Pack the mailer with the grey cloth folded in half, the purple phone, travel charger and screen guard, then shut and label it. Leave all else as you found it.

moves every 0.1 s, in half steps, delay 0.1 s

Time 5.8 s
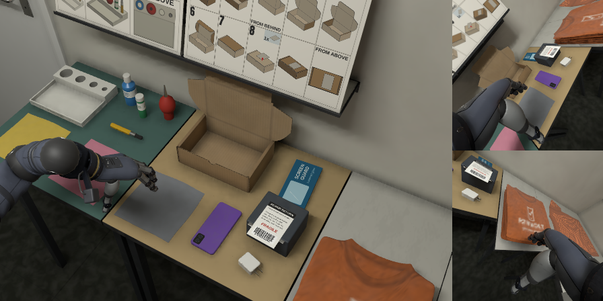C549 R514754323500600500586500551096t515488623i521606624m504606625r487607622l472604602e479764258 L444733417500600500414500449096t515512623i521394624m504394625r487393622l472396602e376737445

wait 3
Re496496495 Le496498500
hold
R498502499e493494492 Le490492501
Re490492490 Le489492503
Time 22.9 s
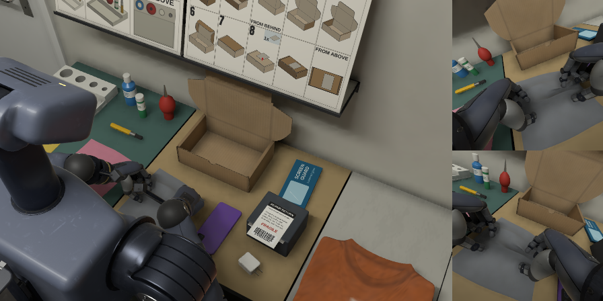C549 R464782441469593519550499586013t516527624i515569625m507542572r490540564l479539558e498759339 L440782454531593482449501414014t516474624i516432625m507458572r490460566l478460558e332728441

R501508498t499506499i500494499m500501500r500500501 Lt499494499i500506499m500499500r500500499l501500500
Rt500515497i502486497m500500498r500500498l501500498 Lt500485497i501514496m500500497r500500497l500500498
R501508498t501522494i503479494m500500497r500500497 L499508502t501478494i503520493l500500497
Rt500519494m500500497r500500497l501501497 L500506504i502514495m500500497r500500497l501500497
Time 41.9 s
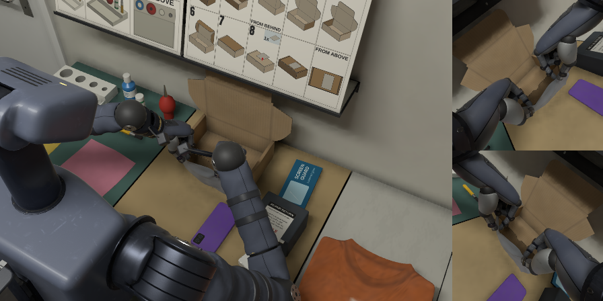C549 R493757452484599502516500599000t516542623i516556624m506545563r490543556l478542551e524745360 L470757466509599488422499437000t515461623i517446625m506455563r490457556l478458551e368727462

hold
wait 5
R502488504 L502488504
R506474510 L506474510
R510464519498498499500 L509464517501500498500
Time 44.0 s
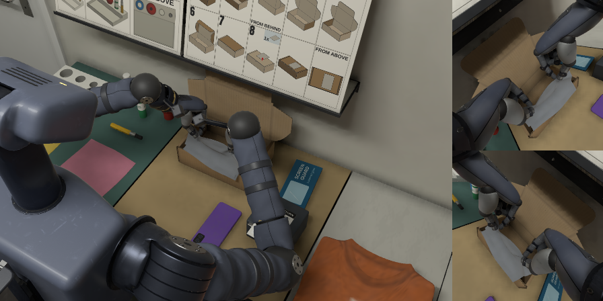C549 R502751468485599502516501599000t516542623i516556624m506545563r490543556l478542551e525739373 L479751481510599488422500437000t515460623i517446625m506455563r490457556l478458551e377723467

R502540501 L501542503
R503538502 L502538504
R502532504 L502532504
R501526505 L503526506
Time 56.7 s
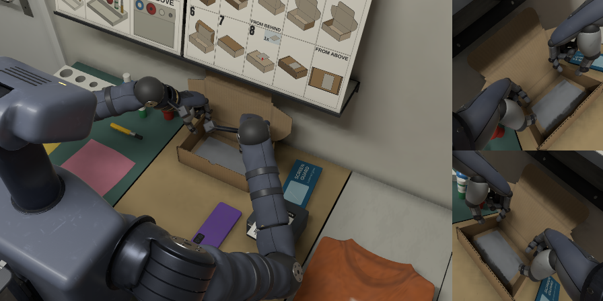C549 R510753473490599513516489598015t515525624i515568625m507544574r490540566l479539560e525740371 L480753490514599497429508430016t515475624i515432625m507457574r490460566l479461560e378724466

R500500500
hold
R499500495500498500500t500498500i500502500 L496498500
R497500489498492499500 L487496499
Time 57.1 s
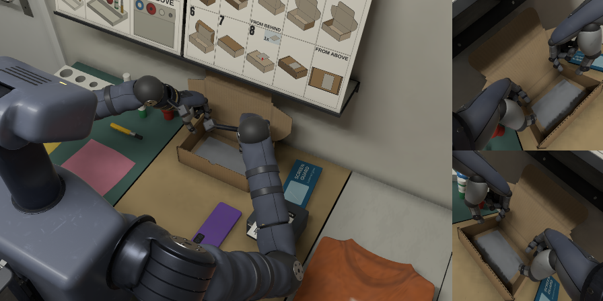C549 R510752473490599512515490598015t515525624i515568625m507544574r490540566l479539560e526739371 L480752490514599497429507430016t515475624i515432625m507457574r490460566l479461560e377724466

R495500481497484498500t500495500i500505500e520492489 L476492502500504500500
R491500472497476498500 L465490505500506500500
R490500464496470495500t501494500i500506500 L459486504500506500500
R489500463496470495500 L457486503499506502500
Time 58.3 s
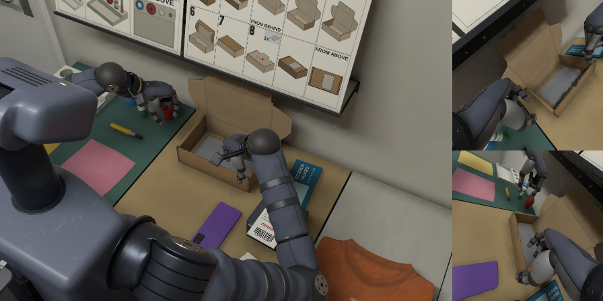C549 R502754451495600499458499591041t515508624i515586625m507544574r490540566l479539560e536735360 L458746493513599494422507438016t515475624i515432625m507457574r490460566l479461560e355717465

R482510459501470498500t500494500i500505500 L467494509500508500500
R480512458500470500500t500493500i500507500 L469494510500506500500
R481516457501470498500t500494500i500506500 L470494508499506502500
R479520456501470498500t500493500i500507500 L470496508499508502500
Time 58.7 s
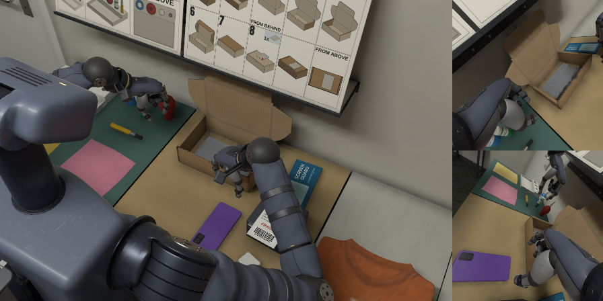C549 R498756442497600499438499579053t515501624i515593625m507544574r490540566l479539560e538734354 L451745495513599494418507443016t515475624i515432625m507457574r490460566l479461560e348714464

R479522456501470498500t500494500i500505500 L472496509500508500500
R477524456501470498500t500494499i500506499 L473496510500508500500
R479522460501474498500t500494499i500505499 L476496509500506500500
R483518469501480498500 L484498507500504500500
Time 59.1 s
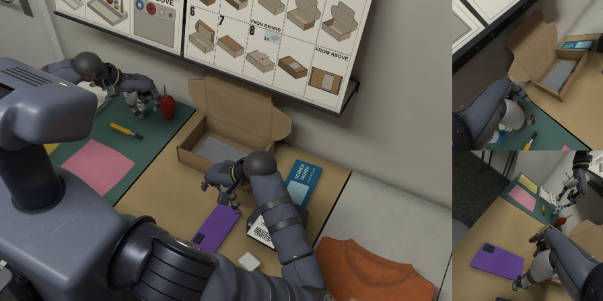C549 R493761432499600500422500562066t515492624i515602625m507544574r490540566l479539560e539735348 L444744497512599493415506448016t515475624i515432625m507457574r490460566l479461560e343711462

R490512481500486500500 L490500506500504500500
R496506491
hold
hold
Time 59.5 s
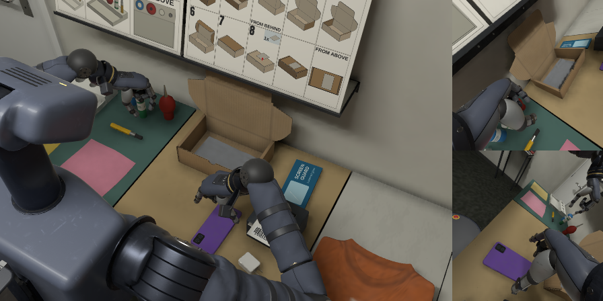C549 R491764428500600500415500553071t515488623i515603624m507544574r490540566l479539560e539735346 L442744498512599493414507450016t515475624i515432625m507457574r490460566l479461560e341709462

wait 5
Ri501502499m499500503r500500501
Ri503502500m499503520r500497509l500500502
Ri505503499m498525542r498510538l501499522
Ri505503499m498549544r496542553l498520545
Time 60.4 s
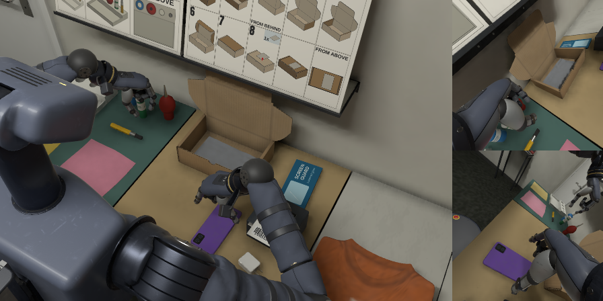C549 R491764428500600500415500553070t515488623i516603625m506543581r490539569l479539560e539735346 L442744498512599493414506450016t515475624i515432625m507457574r490460566l479461560e341709462

Rm499556527r497560542l491554541
Rm500533507r499549515l492559519
Rm500517500r501526501l495541497
Rr501513498l500518493
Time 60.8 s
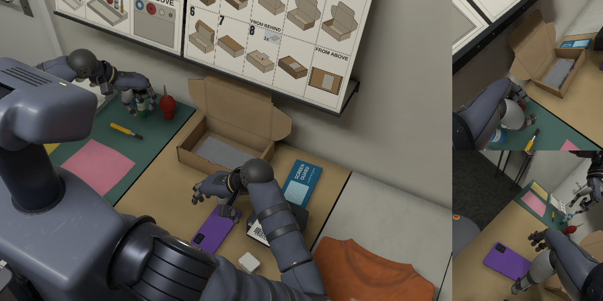C549 R491764428500600500415500553096t515488623i521606624m504600626r487593624l472586609e539735346 L442744498512599493414506450016t515475624i515432625m507457574r490460566l479461560e341709462

hold
hold
hold
hold
R501508498t500501501i500499501m500499500
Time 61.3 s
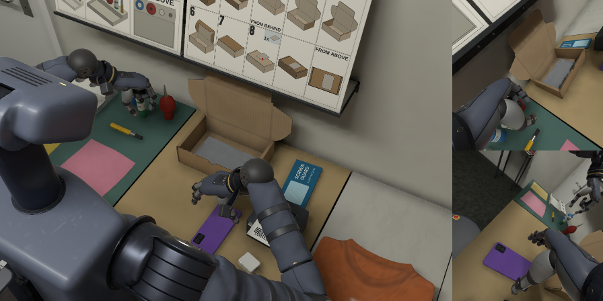C549 R491764428500600500415500553096t515488623i521606624m504606626r488606622l472603603e539735346 L442744498512599493414506450016t515475624i515432625m507457574r490460566l479461560e341709462

R501518498t500503501i500497501m500497500r500497500l500499500
R499530497
R498538499t500505501i500496501m500497500l500499501
R498542499t500504501i500496501m501500500r500497500
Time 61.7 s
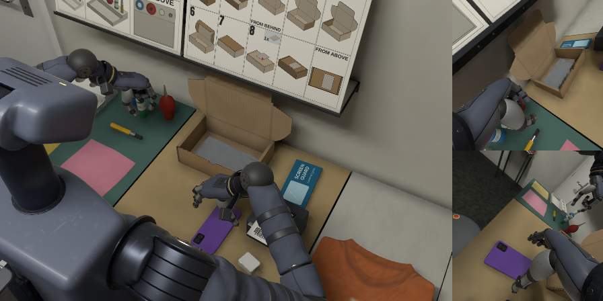C549 R491767427500600500415500553096t515490624i521603625m504604626r488604622l473600605e539736344 L442744498512599493414506450016t515475624i515432625m507457574r490460566l479461560e341709462

R499540497t500510502i500493501m500498500r500497500l499500500
R499534497t500502500i500499500m500500499
R501522498t500508501i500497501m500498500
R501510498t500496499i500502499m500497500
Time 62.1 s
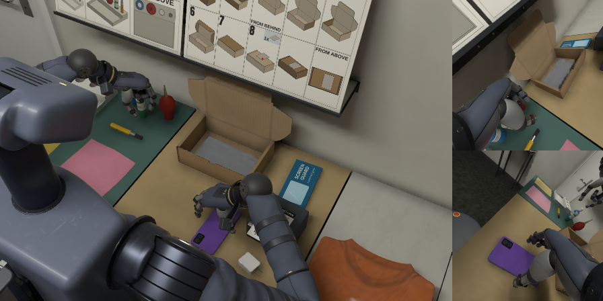C549 R491776427500600500415500553086t515498625i521597626m504602625r488601622l472599605e537738342 L442744498512599493414506450016t515475624i515432625m507457574r490460566l479461560e341709462

R500504500
Ri500502499m500499500
hold
hold
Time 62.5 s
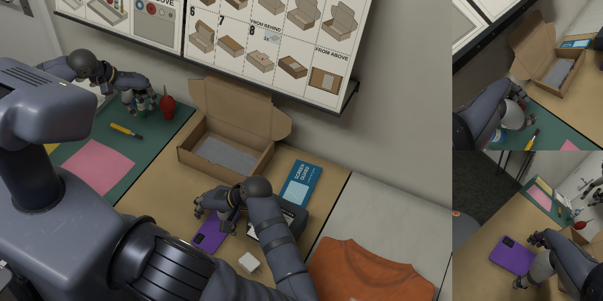C549 R491778427500600500415500553090t515494624i521599625m504599625r488600622l472599605e536738342 L442744498512599493414506450016t515475624i515432625m507457574r490460566l479461560e341709462

R500502500
R500506500
R501508498
R501508498
R499508497
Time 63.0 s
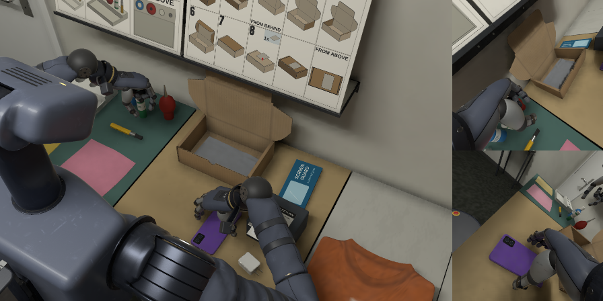C549 R491779427500600500415500553090t515494624i521599625m504599625r488600622l472599605e536738342 L442744498512599493414506450016t515475624i515432625m507457574r490460566l479461560e341709462

R498508499
R500508500
R500508500
R500508500
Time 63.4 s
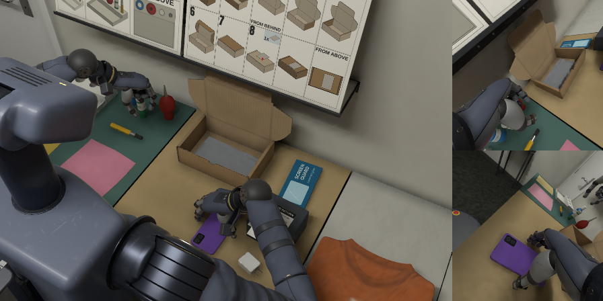C549 R491781427500600500415500553090t515494624i521599625m504599625r488600622l472599605e536739341 L442744498512599493414506450016t515475624i515432625m507457574r490460566l479461560e341709462

R500508500
R500508500501498498500
R500506500
R500500500500500500500
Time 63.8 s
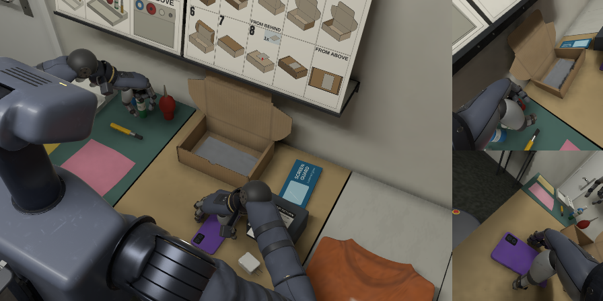C549 R491782427500600501415500553090t515494624i521599625m504599625r488600622l472599605e535739341 L442744498512599493414506450016t515475624i515432625m507457574r490460566l479461560e341709462

hold
hold
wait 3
Rt500505500i500494500m500495500r500496500l500497501
Rl501495502
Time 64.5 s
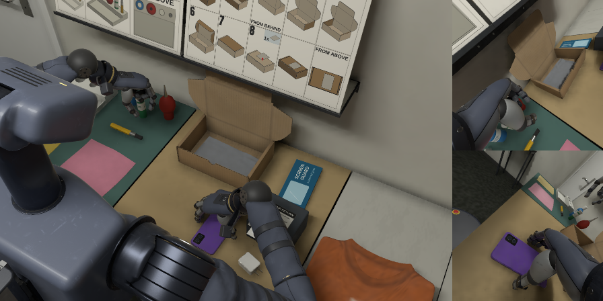C549 R491782427500600501415500553089t515495624i521599625m504600625r488600622l472599605e535739341 L442744498512599493414506450016t515475624i515432625m507457574r490460566l479461560e341709462

Ri500495500m500495500r500496500
Rt500501500m500499500r500496500l500498501
R501500498t500509501i500495501m500497501
Rt501517501i500491501m500495500
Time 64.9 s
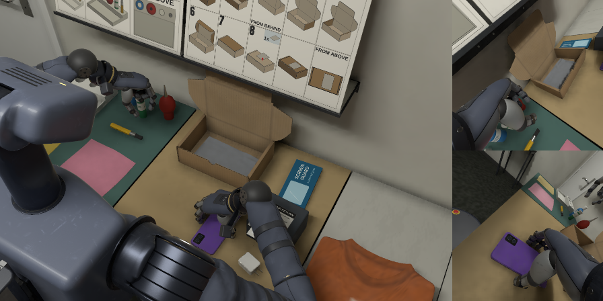C549 R491782427500600501415500553079t515500625i521592625m504595625r488594622l472594607e535739341 L442744498512599493414506450016t515475624i515432625m507457574r490460566l479461560e341709462

Ri500492500r500494500l500495502
Rt501519499i500489500m500494500
hold
Rt501520498i499486500m500494500r500498500l500497501
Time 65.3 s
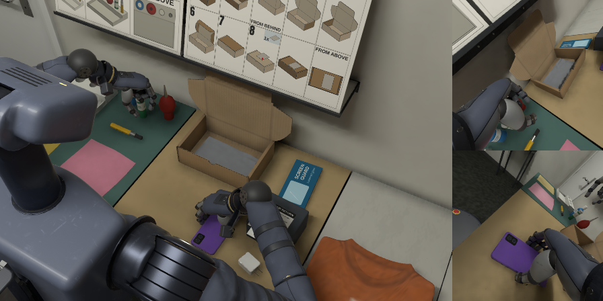C549 R491782427500600500415500553068t515507625i521589626m504590625r488589622l472590609e536739341 L442744498512599493414506450016t515475624i515432625m507457574r490460566l479461560e341709462

Rt501520498l500497500
Ri500485499r500497500
Rt501521498
hold
R500500500
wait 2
R500498500
R500494500
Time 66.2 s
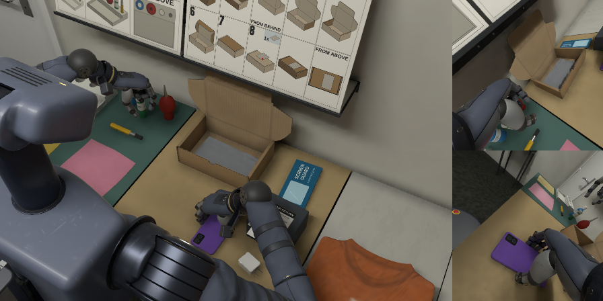C549 R491782427500600500415500553067t515507625i521588625m504589625r488589622l472587609e536739341 L442744498512599493414506450016t515475624i515432625m507457574r490460566l479461560e341709462

R500488500
R500484500
R500484500
R500484500
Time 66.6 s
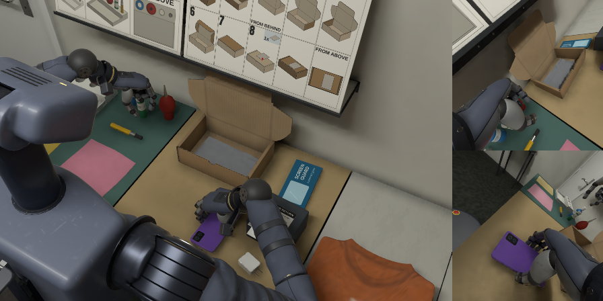C549 R491780427500600501415500553067t515507625i521589625m504590625r488588622l472587609e536739341 L442744498512599493414506450016t515475624i515432625m507457574r490460566l479461560e341709462

R499484502
R499484502
R500488500
R500492500
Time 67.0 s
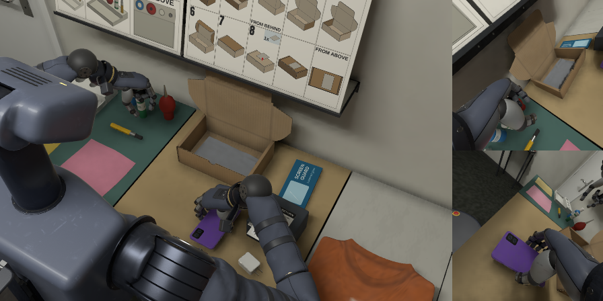C549 R491776427500600500415500553067t515507625i521589625m504590625r488588622l472587609e537738342 L442744498512599493414506450016t515475624i515432625m507457574r490460566l479461560e341709462

R500494500
hold
hold
hold
R499490502498506499500
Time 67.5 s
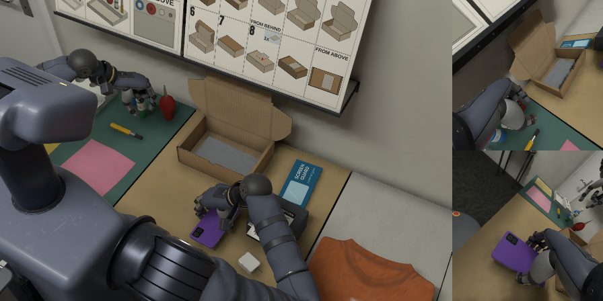C549 R491776427500600500415500553067t515507625i521589625m504590625r488587622l472587609e537738342 L442744498512599493414506450016t515475624i515432625m507457574r490460566l479461560e341709462

R499478506498512499500
R495466513500518500500
R494458518500524500500
R495460520500526500500
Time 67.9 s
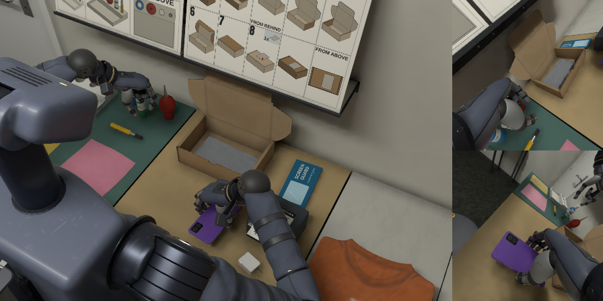C549 R490771428500600500420500560067t515507625i521589625m504590625r488587622l472587609e537737344 L442744498512599493414506450016t515475624i515432625m507457574r490460566l479461560e341709462

R495466520500524500500
R495472520500524500500
R496478523500526500500
R496484523500528500500
